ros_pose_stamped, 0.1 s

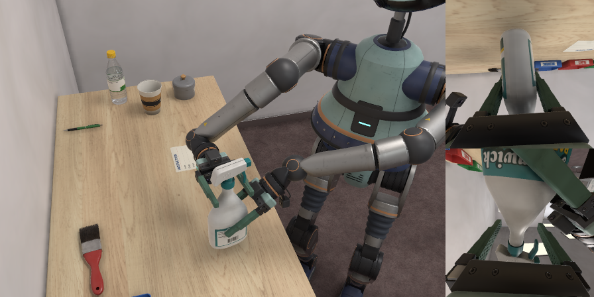R 619 -183 219, 58 81 0, -81 58 0, 80. L 618 -205 106, 69 -50 -53, 59 81 0, 56. Camera 1237 153 969, -66 -39 -65, -51 86 0
right_pose: {position: {x: 0.6192, y: -0.1825, z: 0.2185}, orientation: {x: -0.323, y: 0.631, z: 0.323, w: 0.628}}
right_gripper: {position: 0.0800}
left_pose: {position: {x: 0.6182, y: -0.2050, z: 0.1063}, orientation: {x: 0.269, y: 0.832, z: -0.150, w: 0.461}}
left_gripper: {position: 0.0561}

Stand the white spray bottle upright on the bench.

right_pose: {position: {x: 0.6197, y: -0.1825, z: 0.2192}, orientation: {x: -0.323, y: 0.631, z: 0.322, w: 0.628}}
left_pose: {position: {x: 0.6174, y: -0.2046, z: 0.1087}, orientation: {x: 0.269, y: 0.832, z: -0.150, w: 0.462}}
left_gripper: {position: 0.0463}
